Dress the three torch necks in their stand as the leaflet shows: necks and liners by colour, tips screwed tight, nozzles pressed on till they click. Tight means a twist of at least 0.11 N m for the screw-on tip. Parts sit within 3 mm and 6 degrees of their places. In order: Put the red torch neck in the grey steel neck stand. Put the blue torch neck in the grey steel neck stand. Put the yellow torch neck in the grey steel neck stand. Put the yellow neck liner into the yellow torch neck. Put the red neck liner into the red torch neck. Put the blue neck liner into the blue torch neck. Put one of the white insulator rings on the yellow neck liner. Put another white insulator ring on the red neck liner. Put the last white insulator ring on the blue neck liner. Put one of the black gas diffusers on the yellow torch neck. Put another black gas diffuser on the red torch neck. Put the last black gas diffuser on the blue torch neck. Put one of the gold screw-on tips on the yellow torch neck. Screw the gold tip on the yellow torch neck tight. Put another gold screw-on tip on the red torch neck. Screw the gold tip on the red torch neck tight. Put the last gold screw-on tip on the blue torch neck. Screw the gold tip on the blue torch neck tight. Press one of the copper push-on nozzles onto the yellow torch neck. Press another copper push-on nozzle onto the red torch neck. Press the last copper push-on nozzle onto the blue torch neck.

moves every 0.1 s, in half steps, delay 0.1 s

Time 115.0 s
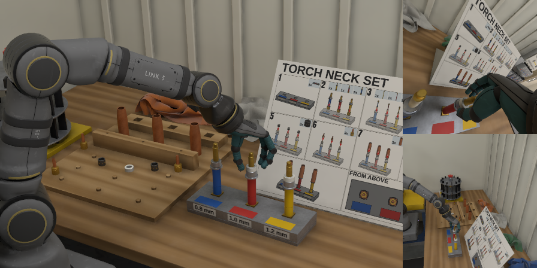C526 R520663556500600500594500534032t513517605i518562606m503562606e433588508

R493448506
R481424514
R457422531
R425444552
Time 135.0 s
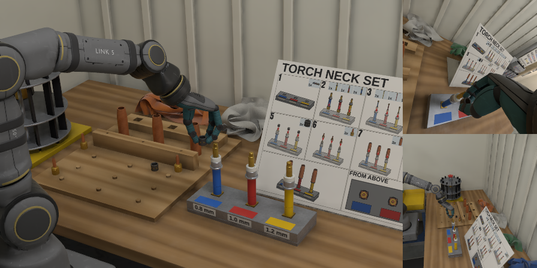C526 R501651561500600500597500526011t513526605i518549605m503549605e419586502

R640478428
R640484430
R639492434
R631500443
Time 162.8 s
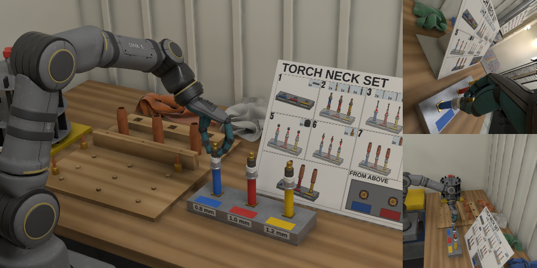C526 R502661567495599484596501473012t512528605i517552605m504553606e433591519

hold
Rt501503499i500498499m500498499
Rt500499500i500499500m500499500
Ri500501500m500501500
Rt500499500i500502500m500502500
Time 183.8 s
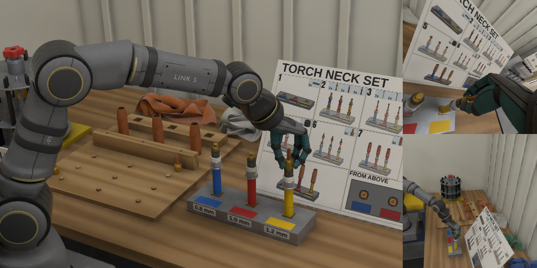C526 R537657544498600500598502520010t512528605i518551606m503551605e442591509

R504498501497648497500
R506498500495652495500
R506498500495654495500
R504498501495654497500e588592585
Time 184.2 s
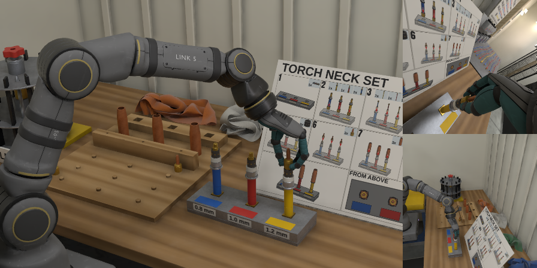C526 R538657544498600502590503456010t512528605i518551606m503550605e445594517

R501498502495644497500
R499500502496628499500
R497500503496598501500
R497500503498560501500
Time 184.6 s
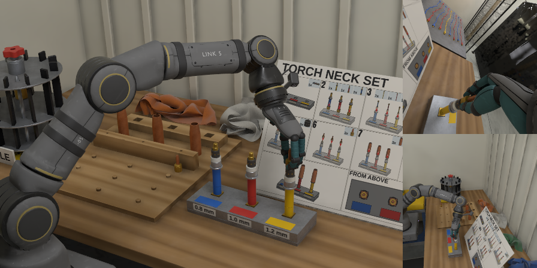C526 R539656544501600501527501404010t512528605i518551606m503551605e461613531

R496500501
hold
hold
hold
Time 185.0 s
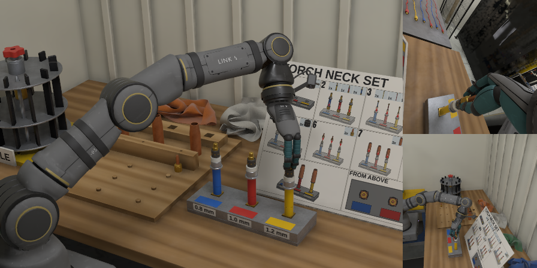C526 R538657544501600500509500400010t512528605i518551606m503551605e465618532

R500498500500498500500t502510497i500494498m501497499
R500498500500488500500t501503499i500498499m500499499
R500498500500456500500t500499500i500501500m500501500
R498498501500418500500t500499500m500501500
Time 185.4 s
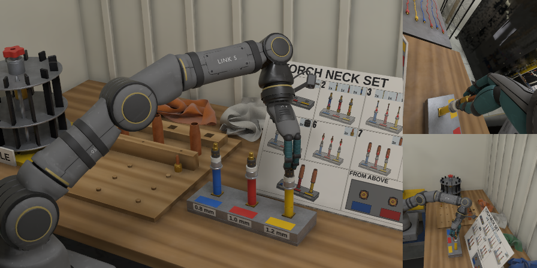C526 R538657544501600500514500401012t512527605i518552606m503551605e463616532

R498498501500384500500t500498500i500502500m500502500
R496500501500362500500t500498500i500502500m500503500
R496500501500352500500t500494500i500505500m500506500
R494500502500346500500t500494499
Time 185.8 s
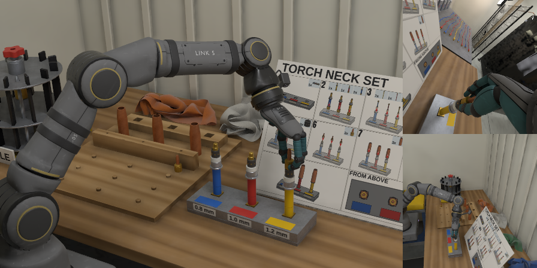C526 R538657544500600500571500429018t512524605i518555606m503555605e450599523

R494498502500348500500t500496499
R496498501500352500500
R498498499501358498500t500501500
R501496498501364498500
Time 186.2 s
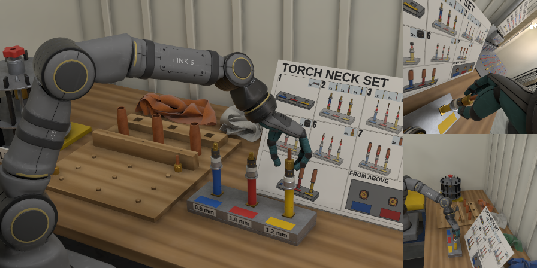C526 R537657544498600500600502500025t512520604i518558606m503558605e442592511

R505496496503366497500
R505494496503362497500e552518434
R506494498505354496500
R506494500506348498500
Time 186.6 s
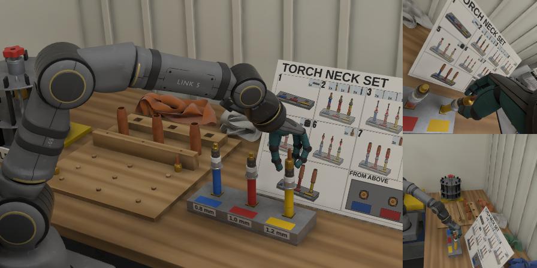C526 R537657544498600497575503566024t512521605i518558606m503558605e447593502

R506492500508344500500
R504494499506342500500
R503496497506352500500
R503498495504392501500
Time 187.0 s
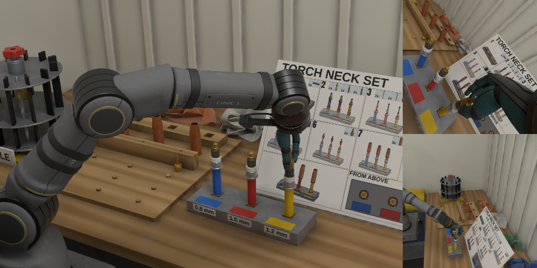C526 R538656544500600499504501600024t512521605i518558606m503558605e465606497

hold
hold
hold
hold
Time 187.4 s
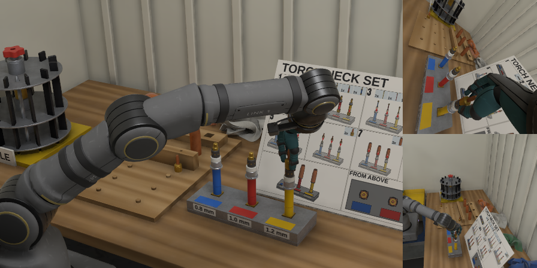C526 R538656544500600500478500597024t512521605i518558606m503558605e472614499

R500500500
Rt500504500i500495500m501496500
Rt500505500i500493500m501494500
Rt500505500
Rt500505500i500493500m500494500
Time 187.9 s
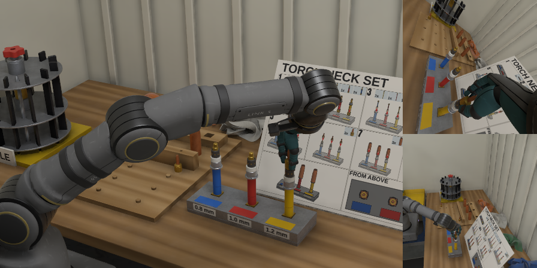C526 R538656544500600500477500597018t512524605i518554606m504555606e472614499

Rt501500500i500493500m500494500
Ri500498499m500494500
R500500500500506500500
R500500500500530500500t500508498i499494498m500500499
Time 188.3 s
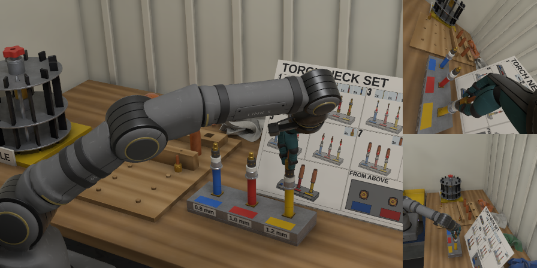C526 R538656544500600500477500597013t513524605i518549606m504548606e472614499

R500500500500560500500t500513497i499492498m500500499
R498500501500596500500
R498500501500624500500m500497499
R498500501500642500500t503510497m500496498
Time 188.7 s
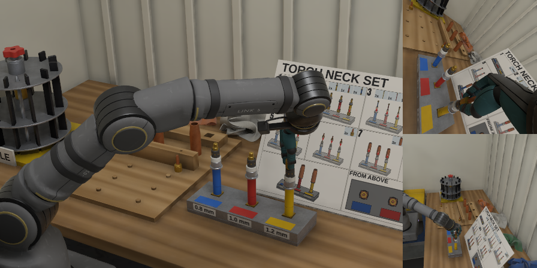C526 R538656544500600500509500600011t511526605i518549606m504550606e462603496

R498500499500648500500t503511497i499491497
R499500498500646500500t504513497
R500500500499640498500t503513496i499490497
R501500502499634498500
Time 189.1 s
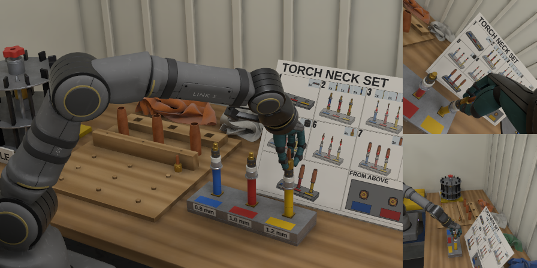C526 R538657544498600499575502566010t511526605i518549606m503549605e446593503

R501500504501632498500
R501500504501634496500
R503500503499642496500
R505500503497648497500
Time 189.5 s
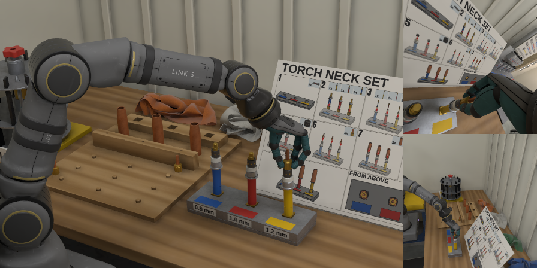C526 R537657544498600502600502503010t511526605i518548606m503549605e442592512

R507500502495652497500
R504498501495654497500
R502498501493654498500
R499500502496644499500
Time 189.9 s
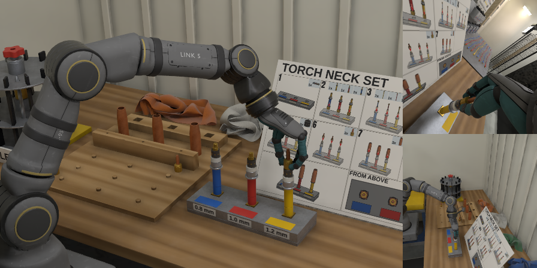C526 R538657544499600502579502439010t511526605i518548606m503549605e447597521

R499500504496628499500
R497500505496596501500
R497500503496560501500
hold
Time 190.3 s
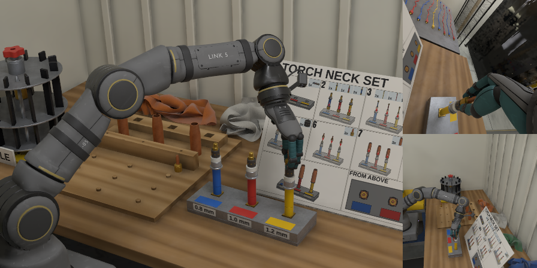C526 R539656544501600501521501402010t511526605i518548606m503549605e461613532

hold
Rt504513496
hold
hold
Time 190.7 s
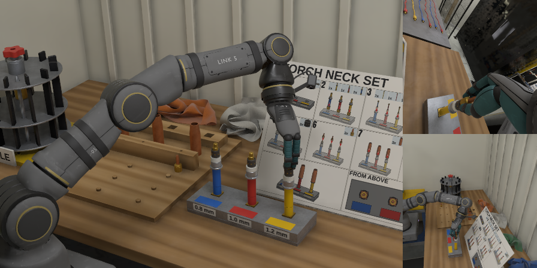C526 R538657544501600499508499400010t512526605i518548606m503549605e464619533

R498500501501496502500t502507498i500495498m500498499
R500500500500488500500t499500500i500499500m500500501
R500500500502456499500t499499500i500501500m500501500e459436480
R500500500500420500500t500498500i500502500m500502500
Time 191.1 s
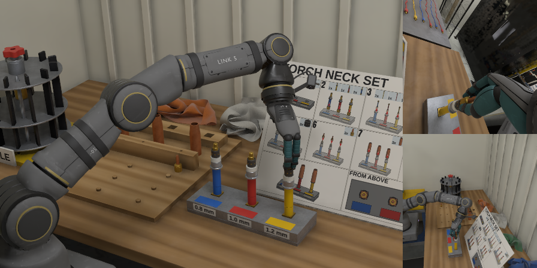C526 R538657544500600500511499401012t512525605i518549607m503550606e463616533

R499500502501384502500t500498500i500502500m500503500
R495498504500362500500t500497500i500503500m500503500
R495498504500350500500t500495500i499509499m500506500
R494500502502346499500t501497500i500507499
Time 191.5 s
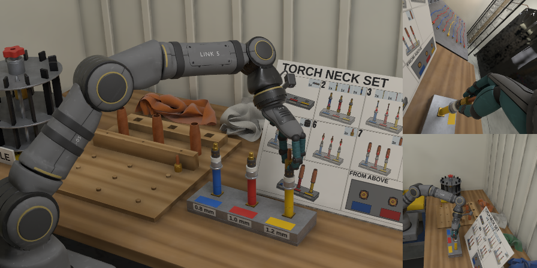C526 R539657544500600500563500422018t512522605i518552607m503553606e450599524

R494500502502346499500t501499500i500505499
R496500499502350499500t501501500i500501500
R498496499501356498500
R501496498501364496500i500499500
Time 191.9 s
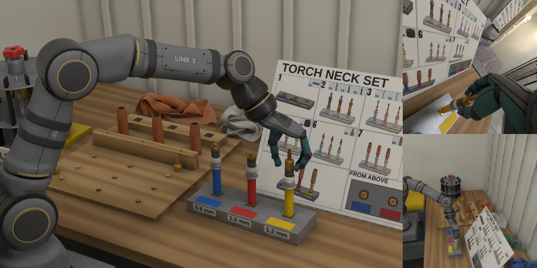C526 R537657544498600500600502491025t512520605i518558606m503557606e442592511

R505494496501366496500
R505496496503362497500
R506494498504354499500e577534433
R506494500506348498500
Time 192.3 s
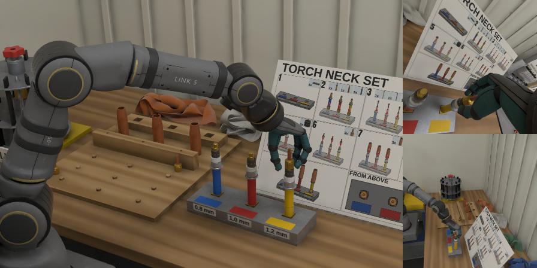C526 R537657544498600498581503558024t513521605i518557606m503557606e447593503

R506492500508344500500
R504494499508342500500
R503496495506354500500
R502500493504394501500
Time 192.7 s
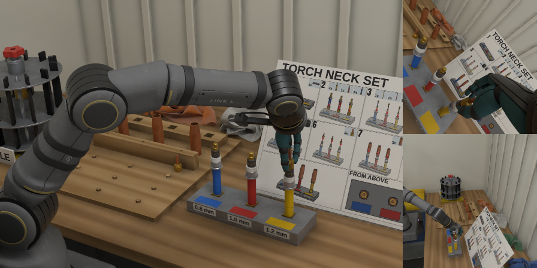C526 R538657544500600498524502597024t513521605i518557606m503557606e460601497

R500502494502438501500
hold
hold
hold
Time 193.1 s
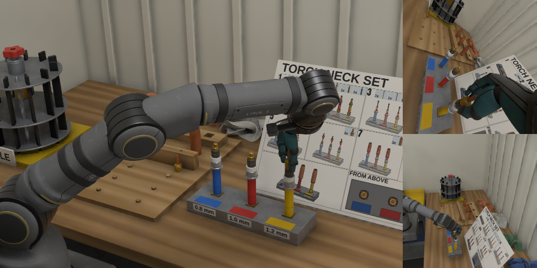C526 R538657544500600500478500598024t513521605i518557606m503557606e471613498

hold
Rt500504500i500495500m500496500
Rt500506500i500494500m500494500
Rt500506500i500494500
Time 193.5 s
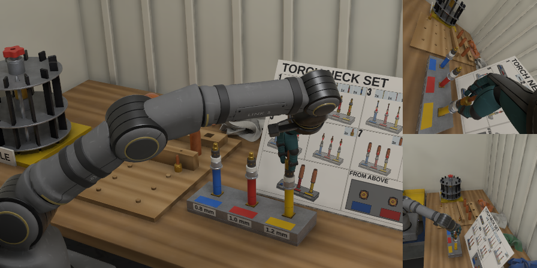C526 R538657543500600500477500597018t513524605i518554606m503554606e472614499

Rt500506500i500493500m500494500
Rt500504500i500493500m500494500
Rt500500499i500499499m500494499
Rt500506498i500496498m500499499
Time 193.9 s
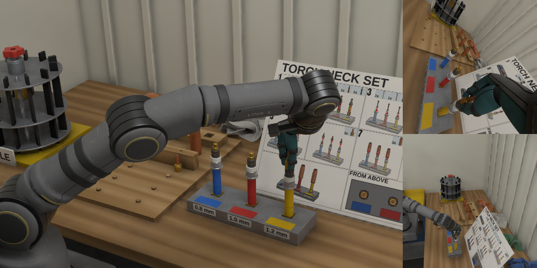C526 R538657543500600500477500597012t513525605i518550607m503549606e472614499

Rt501511496i499494497m500499498
Rt501514496i499493498
Rt501511497i499494498
R501498502500506500500m501497499
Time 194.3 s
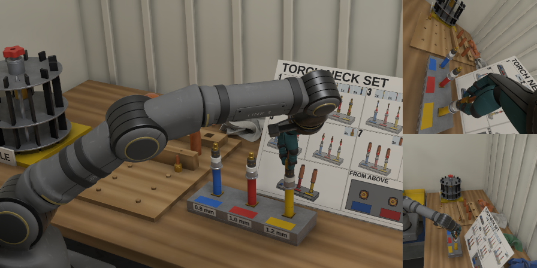C526 R538657543500600500477500597011t513527604i517550606m503550605e472614499

R501498502500530500500t501509498i500493498
R501498502500560500500
R498498501500596500500
R498500501500624500500t502511497
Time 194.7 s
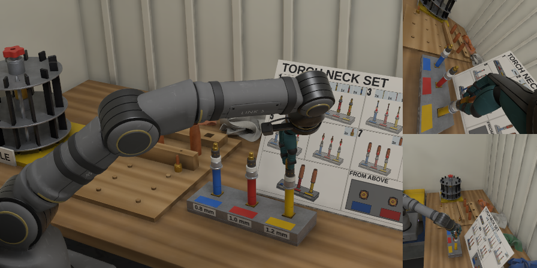C526 R538657544499600500501500600011t512527605i518550606m504550606e466607497

R498500501500642500500i499493498m500496498
R499500498500648500500t502512496i499492497m500495498
R499500498499646498500t503513496
R500500500499640498500
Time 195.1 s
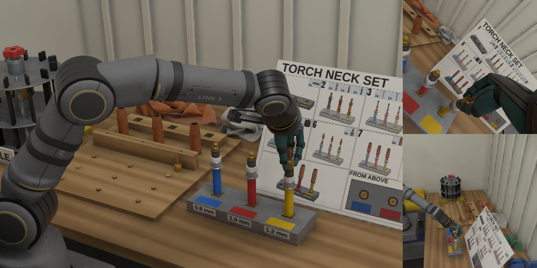C526 R538657544498600499568501573010t512527605i518549606m504550605e449594501

R501498502499636498500
R501498504501632498500
R501498504499636496500
R503498503499642496500
